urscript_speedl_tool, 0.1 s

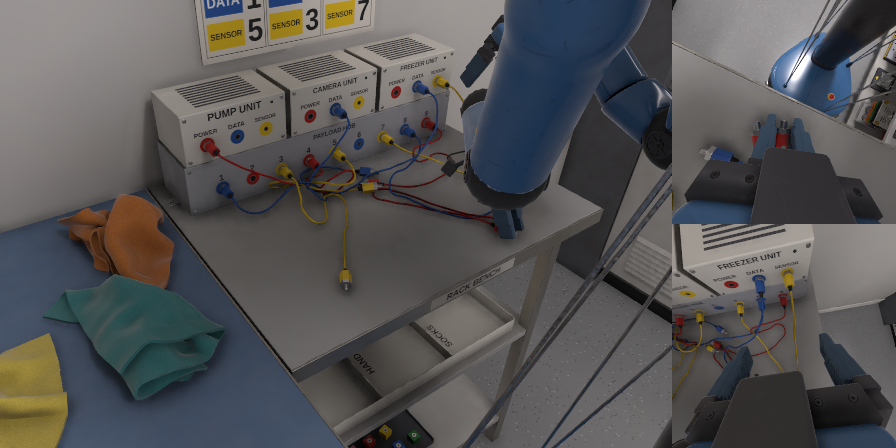R 306 414 1082, -30 85 43, 82 0 57, 94. L 332 610 832, 32 91 -28, -64 0 -77, 23. Base. Camera 629, 1 59 81, 100 -2 0

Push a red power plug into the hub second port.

speedl(in_tool([0.000, 0.000, 0.000, 0.00, 0.00, 0.00]), a=5) # right
rq_move(0) # right
speedl(in_tool([-0.028, -0.006, -0.012, 0.00, 0.00, 0.00]), a=5) # left
rq_move(192) # left
set_base([0.000, 0.000, 0.00])
